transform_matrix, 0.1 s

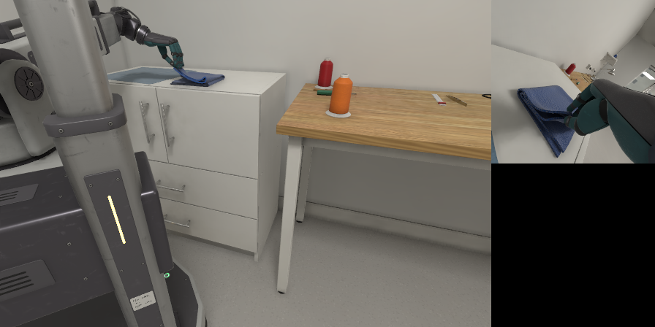R 490 -433 867, -14 -34 -93, -33 -87 37, 3, tips 15 39 124, 21 60 122, 4 53 125, -13 48 120, -27 50 106. Camera -556 -218 1013, 79 -37 -49, -43 -90 -1
matrix: 0.933 -0.333 -0.135 0.490 -0.360 -0.868 -0.342 -0.433 -0.003 0.368 -0.930 0.867; gripper: 0.003; thumb: 0.015 0.039 0.124; index: 0.021 0.060 0.122; middle: 0.004 0.053 0.125; ring: -0.013 0.048 0.120; little: -0.027 0.050 0.106

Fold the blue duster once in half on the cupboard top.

matrix: 0.938 -0.321 -0.133 0.491 -0.347 -0.873 -0.341 -0.436 -0.006 0.366 -0.930 0.868; gripper: 0.000; thumb: 0.015 0.043 0.122; index: 0.021 0.058 0.121; middle: 0.004 0.048 0.123; ring: -0.013 0.049 0.120
